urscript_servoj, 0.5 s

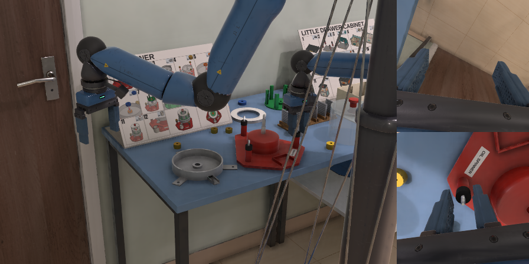R joints -23 -35 124 0 -89 50, 209 -159 73, 0 1 -100, 45 89 0, 30. L joints 23 18 93 0 -110 -23, 499 397 177, 0 0 -100, 0 100 0, 94. Torso joints 796. Base. Camera -515 1176 749, 59 -69 -42, -76 -65 -1
servoj([-0.4058, -0.6080, 2.1569, 0.0052, -1.5475, 0.8758]) # right
rq_move(172) # right
servoj([0.4077, 0.3089, 1.6151, -0.0002, -1.9243, -0.4077]) # left
rq_move(0) # left
set_torso([0.796])
set_base([0.000, 0.000, 0.0000])

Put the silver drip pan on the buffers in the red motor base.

servoj([-0.6546, -0.4234, 2.2152, 0.0041, -1.7962, 1.0150]) # right
rq_move(129) # right
servoj([0.4085, 0.3112, 1.6100, 0.0002, -1.9223, -0.4084]) # left
set_base([0.000, 0.000, 0.0004])
